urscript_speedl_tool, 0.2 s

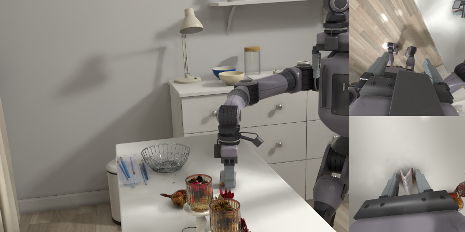R 137 553 1264, -2 100 -1, -12 -1 -99, 44. L 458 244 1285, 0 100 0, -81 0 59, 94. Camera 572, -2 26 97, 100 6 0

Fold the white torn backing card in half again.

speedl(in_tool([-0.022, -0.002, -0.048, 0.00, 0.00, 0.00]), a=5) # right
rq_move(135) # right
speedl(in_tool([0.000, 0.000, 0.000, 0.00, 0.00, 0.00]), a=5) # left
rq_move(0) # left
